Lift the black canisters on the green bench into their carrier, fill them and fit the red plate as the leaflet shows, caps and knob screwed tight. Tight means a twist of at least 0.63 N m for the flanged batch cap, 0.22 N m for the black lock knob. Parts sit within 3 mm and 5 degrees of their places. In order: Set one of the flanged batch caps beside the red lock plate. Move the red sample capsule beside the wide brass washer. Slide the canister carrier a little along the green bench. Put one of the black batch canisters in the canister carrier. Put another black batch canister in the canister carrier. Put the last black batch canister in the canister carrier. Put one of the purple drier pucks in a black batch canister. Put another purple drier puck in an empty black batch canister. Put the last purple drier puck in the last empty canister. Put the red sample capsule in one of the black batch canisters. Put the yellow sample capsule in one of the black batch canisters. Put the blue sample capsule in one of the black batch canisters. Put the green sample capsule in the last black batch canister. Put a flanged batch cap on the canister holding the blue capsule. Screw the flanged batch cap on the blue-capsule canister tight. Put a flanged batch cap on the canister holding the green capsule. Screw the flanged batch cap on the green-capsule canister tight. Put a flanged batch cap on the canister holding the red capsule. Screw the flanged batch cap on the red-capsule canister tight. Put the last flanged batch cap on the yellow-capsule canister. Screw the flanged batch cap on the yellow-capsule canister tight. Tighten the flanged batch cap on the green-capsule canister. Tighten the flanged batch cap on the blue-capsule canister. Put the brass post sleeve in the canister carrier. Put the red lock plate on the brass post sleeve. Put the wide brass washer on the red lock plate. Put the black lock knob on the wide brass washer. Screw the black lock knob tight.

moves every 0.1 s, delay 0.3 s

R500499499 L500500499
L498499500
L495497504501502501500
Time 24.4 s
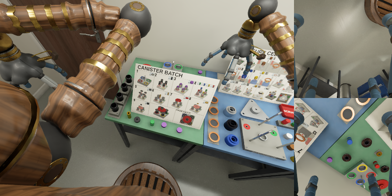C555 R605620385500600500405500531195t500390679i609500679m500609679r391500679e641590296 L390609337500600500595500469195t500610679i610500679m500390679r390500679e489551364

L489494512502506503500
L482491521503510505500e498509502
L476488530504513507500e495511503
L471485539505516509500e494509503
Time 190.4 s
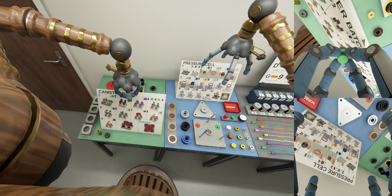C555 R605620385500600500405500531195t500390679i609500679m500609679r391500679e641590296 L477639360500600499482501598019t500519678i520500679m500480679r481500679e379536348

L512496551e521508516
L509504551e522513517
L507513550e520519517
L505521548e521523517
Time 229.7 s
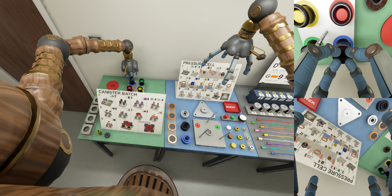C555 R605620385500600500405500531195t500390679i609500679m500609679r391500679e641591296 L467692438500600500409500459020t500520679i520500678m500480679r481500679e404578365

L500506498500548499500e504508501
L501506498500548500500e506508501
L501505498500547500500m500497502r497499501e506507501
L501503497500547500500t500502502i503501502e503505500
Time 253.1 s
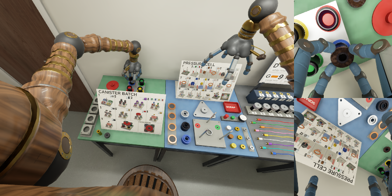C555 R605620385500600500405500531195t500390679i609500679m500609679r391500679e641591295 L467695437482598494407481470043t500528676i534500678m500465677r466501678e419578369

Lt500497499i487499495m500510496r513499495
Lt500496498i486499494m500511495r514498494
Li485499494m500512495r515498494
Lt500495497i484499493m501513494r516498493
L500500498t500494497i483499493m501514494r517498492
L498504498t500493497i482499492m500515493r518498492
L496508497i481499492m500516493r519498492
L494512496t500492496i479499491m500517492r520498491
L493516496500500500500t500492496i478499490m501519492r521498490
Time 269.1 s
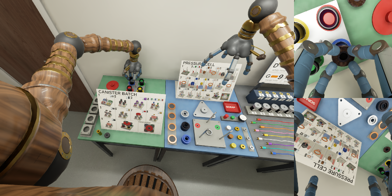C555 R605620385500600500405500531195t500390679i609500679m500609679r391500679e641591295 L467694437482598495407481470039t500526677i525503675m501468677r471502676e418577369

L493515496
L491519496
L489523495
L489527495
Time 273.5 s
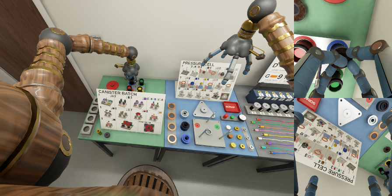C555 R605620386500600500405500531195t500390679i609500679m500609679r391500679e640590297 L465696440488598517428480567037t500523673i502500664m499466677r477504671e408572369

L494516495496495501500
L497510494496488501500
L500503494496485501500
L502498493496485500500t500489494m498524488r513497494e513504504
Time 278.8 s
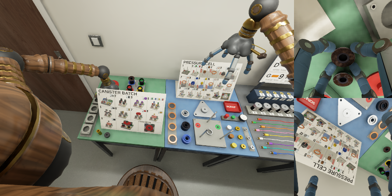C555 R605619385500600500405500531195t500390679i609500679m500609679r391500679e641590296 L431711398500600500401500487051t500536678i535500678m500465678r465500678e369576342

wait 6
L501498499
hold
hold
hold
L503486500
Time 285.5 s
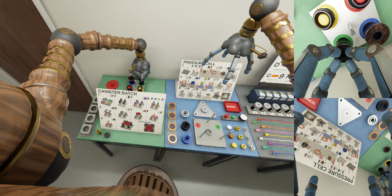C555 R605619385500600500405500531195t500390679i609500679m500609679r391500679e641589295 L488688434499600500401499488020t500520678i519500678m500480678r480500678e417574369

L500500499500470499500r495500503
L500501499500458499500e506502501
L499500499500454500500
L500498499500454500500
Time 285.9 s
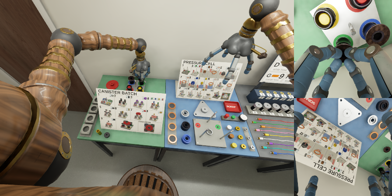C555 R605619384500600500405500531195t500390679i609500679m500609679r391500679e641589295 L488688434500600500403500475019t500520679i519500678m500481678r481500678e417575369

L500499498500454500500e506501501
L500499498500454500500
L500499499500454500500
L499499499500454500500e507502502
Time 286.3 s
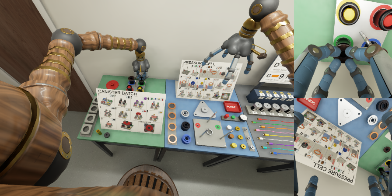C555 R605619384500600500405500531195t500390679i609500679m500609679r391500679e641589295 L488689434500600500443500418021t500520679i520500679m500480679r480500679e418573369

L499499499500455500500
L500498499501455500500e507500502
L500498498500454500500
L501498498500454500500e508500502
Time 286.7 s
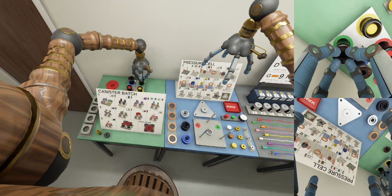C555 R605619384500600500405500531195t500390679i609500679m500609679r391500679e641589295 L488689434500600500511500401021t500520679i520500679m500480679r480500679e418573370

L500500498500454500500
L500500499501454500500e507502502
L499503499500454500500
L500504499500473500500
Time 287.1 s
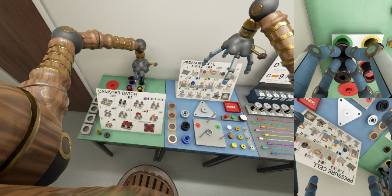C555 R605619384500600500405500531195t500390679i609500679m500609679r391500679e641589295 L488689434500600500573500432021t500520679i520500679m500480679r480500679e419571370

L499505499500510500500e501517498
L499507498500537500500e499520497
L499507498500547500500e503514499
L499507498500548500500e506510501
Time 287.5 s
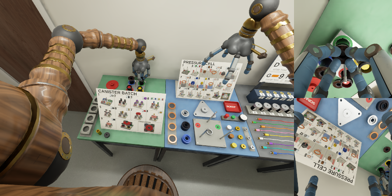C555 R605619385500600500405500531195t500390679i609500679m500609679r391500679e641589296 L488689434500600500596500474020t500520679i520500679m500480679r480500679e419573370

L499507499500548500500e505509500
L499507499500548500500e505509500
L499507499500548501500t500502501i502501501m502498501r499499501e506508500
L499507499501548500500e505509501
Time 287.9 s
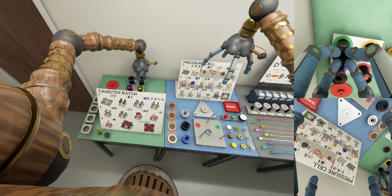C555 R605619385500600500405500531195t500390679i609500679m500609679r391500679e641589296 L488690435500600500558500419019t500519679i519499678m499481678r480501678e418575370

L499507499501548500500e502509499
L499507499501548500500i503501501r498498501e505509501
L499507499500548500500e505508500
L500507499500548500500t500502501m501497501e505509500
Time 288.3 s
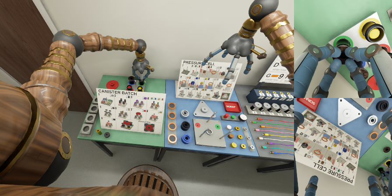C555 R605619385500600500405500531195t500390679i609500679m500609679r391500679e641589296 L488690435500600500489500401020t500520678i519500678m500481678r481501678e418576370

L500507499501548500500r498497501e505508501
L500507499501548499500e503508500
L500507499500548499500i503500502m500497502r497497502e504509500
L501507499500548499500m500497502r497497502e503509499
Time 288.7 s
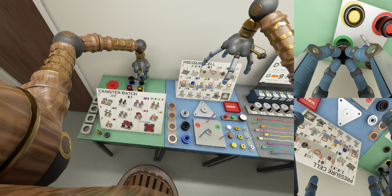C555 R605619385500600500405500531195t500390679i609500679m500609679r391500679e641589296 L488690435499600499426499433020t500520678i520500678m500481678r481501678e418577370

L501507499501548499500e503509500
L501507499501548499500e503508500
L501507499500548500500r496498502e504508499
L501507499500548500500i503499502m499497502e504509499
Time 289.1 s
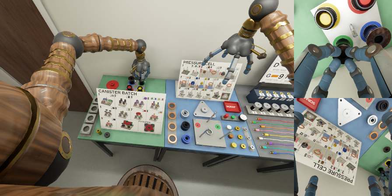C555 R605619385500600500405500531195t500390679i609500679m500609679r391500679e641589296 L488690435500600500400500498021t500521679i520501679m501480679r481500679e417577370

L500506498500548499500t500501502e503507500
L500504498500548499500i502499502m499496502e503505500
L501503498500539500500
L501503498500520500500t500502501i502500501r497500501
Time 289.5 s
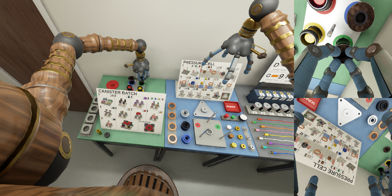C555 R605619385500600500405500531195t500390679i609500679m500609679r391500679e641589296 L488690435500600500424500565021t500521679i521500679m501480679r481499679e417578370

L500503498500506499500r497501501
Lt500502500m500498501
Li501501500
L500502498500492500500i501502500r498501500
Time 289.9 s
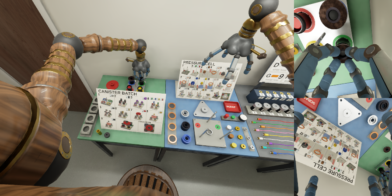C555 R605619385500600500405500531195t500390679i609500679m500609679r391500679e641589296 L488690435499600500459500591022t500520680i521499680m500479680r479498679e417578369

L500500498500473500500m500498500e505502501
L500498498500459500500r499502500
L500498498500454500500i499500500m499499500r501501500e505501501
L500498498501453500500t500499500m500501500r502500500
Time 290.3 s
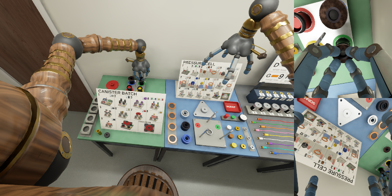C555 R605619385500600500405500531195t500390679i609500679m500609679r391500679e641589295 L488690434500600500449500586022t500521679i522500679m501479679r478499679e417577369

L500498499501453500500t500499499m500502499e505502501
L500499499500454500500i499499499
L500499499500454500500e508502502
L500499499500453500500
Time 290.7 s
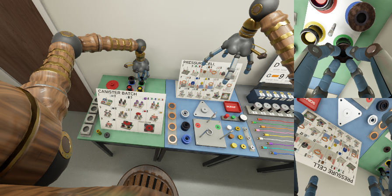C555 R605619384500600500405500531195t500390679i609500679m500609679r391500679e641589295 L488689434500600500405500532024t500521679i521501679m500478679r478500679e416577369

L500499499500453499500e505501501
L499500498500454499500
L499499499500454500500
L500499499500454500500e508501502
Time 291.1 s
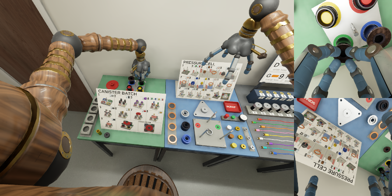C555 R605619385500600500405500531195t500390679i609500679m500609679r391500679e641589295 L488689434500600500408500461022t500520679i520500679m500479679r479500679e417576369

L500499498500454500500
L500498499500454500500
L500499499500453500500e506502501
L499499499500453500500
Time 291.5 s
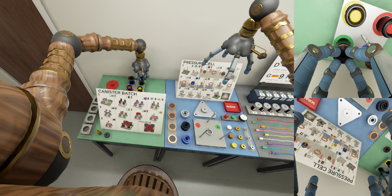C555 R605619384500600500405500531195t500390679i609500679m500609679r391500679e641589295 L488689434500600500456500410022t500521679i520500679m500479679r479500679e417575369

L500499499500454500500e505501500
L500499498500454500500
L500499499500454500500e508501502
L500500498500454500500
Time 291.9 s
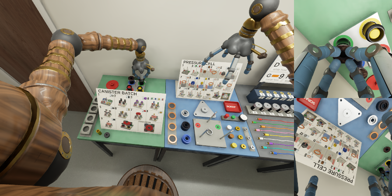C555 R605619384500600500405500531195t500390679i609500679m500609679r391500679e641589295 L488689434500600500527500404022t500521679i520500679m500479679r479500679e417574369

L500500499501454500500e507502502
L500503498501454500500
L500504498500472500500
L500505498500509500500r500502500e507507501
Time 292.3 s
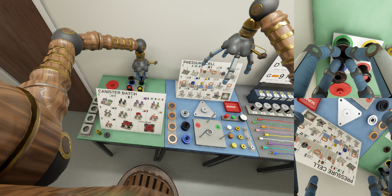C555 R605619384500600500405500531195t500390679i609500679m500609679r391500679e641589295 L488689434500600500584500446022t500521679i520500679m500479679r479500679e418574369

L500506499500537500500t500500501e506508500
L500506499500547500500i501501501m501500501r499501501e505510500
L500506498500548500500r498500501e506509501
L500506498500548500500t500502501e506509501
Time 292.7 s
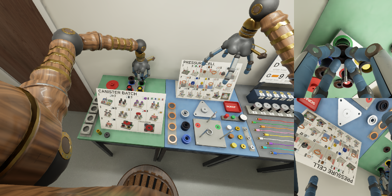C555 R605619385500600500405500531195t500390679i609500679m500609679r391500679e641589296 L488690435500600500592500460020t500520678i520499678m499480678r481500678e419574370

L500507498500548500500t500502501e506510501
L500507498500548500500m503499501e503510499
L500507498500548500500t500502501i502501501e503509499
L500507498500548500500m504498501r498498501e506509501
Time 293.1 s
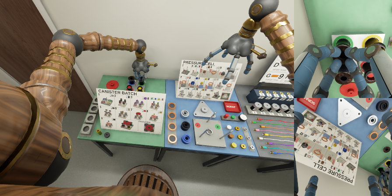C555 R605619385500600500405500531195t500390679i609500679m500609679r391500679e641589296 L488690435500600500542500409019t500519678i519500678m498481678r480501678e418575370

L500507498500548500500e506509501
L500507498500548500500t500503502e506509501
L500507498500548500500i502501502m505498502e505509500
L500507498500548500500r497498502e505509500
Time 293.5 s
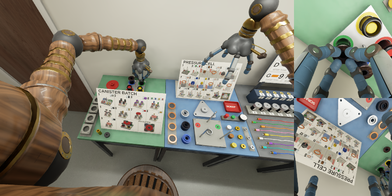C555 R605619385500600500405500531195t500390679i609500679m500609679r391500679e641589296 L488690435500600500472500404019t500519678i519500678m498481678r480501678e418576370

L500507499500548500500i503500502m503497502e505509500
L500507498500548500500e503509499
L500507498500548499500e505509501
L500507498500548499500m501496501e505508501
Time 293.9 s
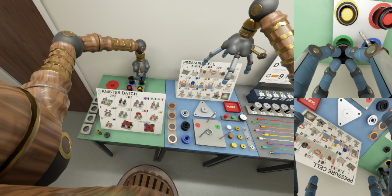C555 R605619385500600500405500531195t500390679i609500679m500609679r391500679e641590296 L488690435500600500415500447019t500520679i519501679m501482679r480500679e418577370

L500507498500548500500i504499501m500495501e505509500
L501507498500548500500t500503501e504509499
L501507498500548499500e504509500
L501506498500548499500m499497502e504507500
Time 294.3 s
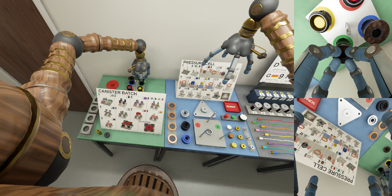C555 R605619385500600500405500531195t500390679i609500679m500609679r391500679e641589296 L488690435500600500401500516020t500520679i519501679m502481679r480500679e418577370

L500504498500548499500t500503502m498497502r496499502e503506500
L500503498500539500500
L500503498500520500500m498497502
hold
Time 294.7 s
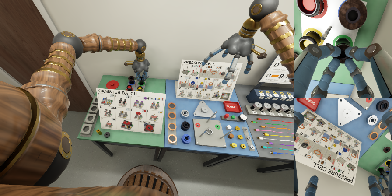C555 R605619385500600500405500531195t500390679i609500679m500609679r391500679e641589296 L488690435500600500437500578021t500520679i521500679m502480679r481500679e417577369

L500503497
Li501501501
L500502498500492500500r497499501
L500500498499473500500e505503500
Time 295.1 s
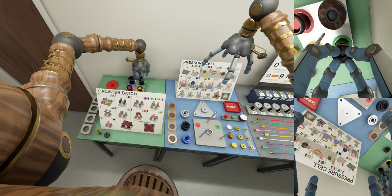C555 R605619385500600500405500531195t500390679i609500679m500609679r391500679e641589296 L488690435500600500459500591022t500521679i522499679m501479679r480500679e417577369

L500498498499459500500t500502500i500500501r498500500
L500498498500454500500t500501500i499499500m499499500r499501500e505501501
L500499498501453500500t500499499i498499499m500501499r502501499
L500499499500454500500t500498499m500502499e505502500
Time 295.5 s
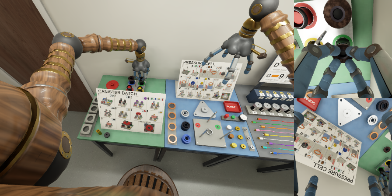C555 R605619385500600500405500531195t500390679i609500679m500609679r391500679e641589295 L488690434500600500435500576025t500522680i522501680m500478680r477499680e417577369

L499499499500454500500t500498499
L500499499500453500500e506502501
L500499498500453500500t500499500
L500498499500454500500e506500501
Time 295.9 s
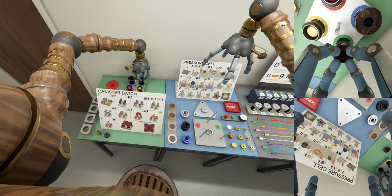C555 R605619384500600500405500531195t500390679i609500679m500609679r391500679e641589295 L488690434500600500401500515023t500522679i521500679m500479679r478499679e417577369

L499499499500454500500
L500499499500454500500e505502500
L500499498500454500500
L500499499500454500500e506502501
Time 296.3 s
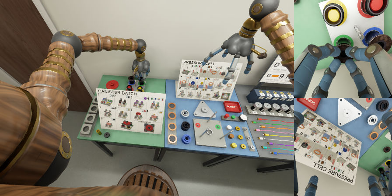C555 R605619384500600500405500531195t500390679i609500679m500609679r391500679e641589295 L488689434500600500416500445022t500520679i521500679m500479679r479500679e417576369

L499499499500453500500e506500501
L500499499500453500500
L500499499500454500500e505501500
L500499498501454500500
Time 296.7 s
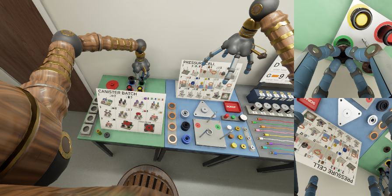C555 R605619384500600500405500531195t500390679i609500679m500609679r391500679e641589295 L488689434500600500473500404022t500520679i521500679m500479679r479500679e417575369

L500498499501454500500e505501501
L500500498500454500500e508502502
L500499499500454500500
L500501499500453500500e507502501
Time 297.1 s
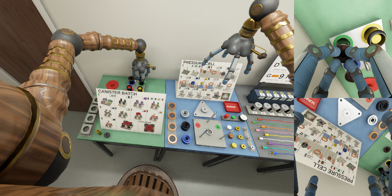C555 R605619384500600500405500531195t500390679i609500679m500609679r391500679e641589295 L488689434500600500544500410022t500520679i521500679m500479679r479500679e418574369

L500503499500453499500
L500504498501472500500
L500505498500510500500r501501500e506507500
L500507498500538500500e507510501
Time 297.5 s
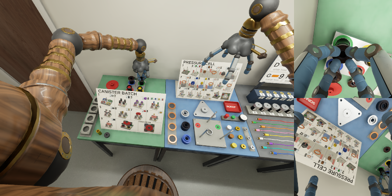C555 R605619385500600500405500531195t500390679i609500679m500609679r391500679e641589295 L488690434500600500593500462021t500520679i520500679m500480679r479500679e418574370

L500507498500547500500i500501500e505511500
L499507498500548500500m501499500e504511500
L499507498500548500500i501502500e506508501
L499507498500548500500t500502501e506508501
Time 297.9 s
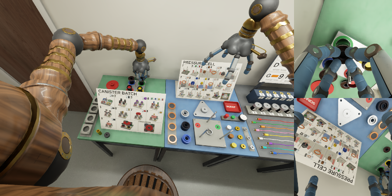C555 R605619385500600500405500531195t500390679i609500679m500609679r391500679e641589296 L488690435500600500583500444019t500519679i520499679m499480679r480500679e418574370

L499507498500548500500m501499501e506510501
L499507499500548500500r499499501e505509500
L500507499501548500500i501500501
L500507499501548500500t500502501m501498501
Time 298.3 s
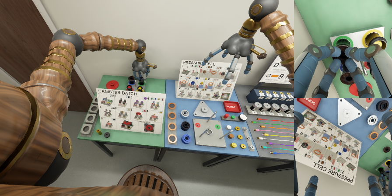C555 R605619385500600500405500531195t500390679i609500679m500609679r391500679e641589296 L488690435500600500525500403019t500519678i520500678m500480678r480501678e418575370

L500507499500548500500e505510500
L500507499500548500500i502500501m502497501r499498501e505507500
L500507499501548500500t500502501i502499501r498498501e504507500
L500507499501548499500r498497501e503508500
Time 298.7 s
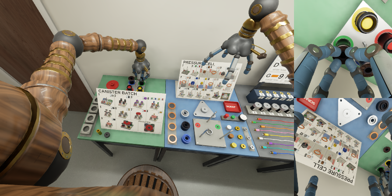C555 R605619385500600500405500531195t500390679i609500679m500609679r391500679e641589296 L488690435500600500455500411019t500520678i520501678m499481678r481501678e418576370

L500507499500548499500e504509500
L500507499500548500500m501497502e505509500
L500507499501548500500t500502502i502498502r497498502e505508501
L501507499500548499500e503508499
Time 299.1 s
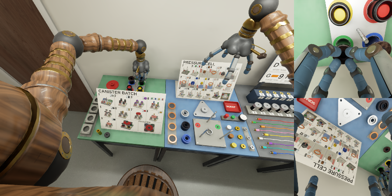C555 R605619385500600500405500531195t500390679i609500679m500609679r391500679e641589296 L488690435500600500407500463020t500520678i520501678m500480678r481500678e418577370

L501507499500548499500i502498502e503509499
L501507499500548499500t500503501e503509499
L500506498500548500500m500497501r497499501e504508500
L500504498500548500500e504506500
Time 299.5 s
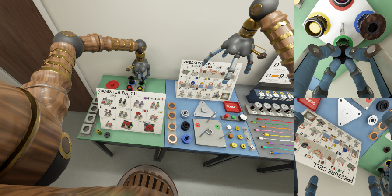C555 R605619385500600500405500531195t500390679i609500679m500609679r391500679e641589296 L488690435500600500406500534020t500520679i520501679m501480679r481500679e418577370

L501502498500530499500
L501500498501492499500i503500501r497499501
L500498498501464499500m500499501e501501500
L500498498500455499500t500499500i502500500m499501500
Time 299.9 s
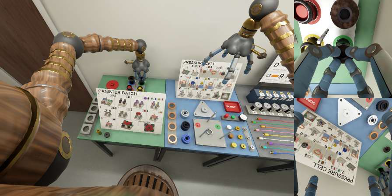C555 R605619385500600500405500531195t500390679i609500679m500609679r391500679e641589296 L488690435499600499448500586023t500521679i520499679m501479679r480499679e418578369

L499498498500454500500i500500499r501501500e505502501
L499499498500453500500t500498499i498500499m499502499
L500499499500453500500r502501499e508501502
L500499499500454500500
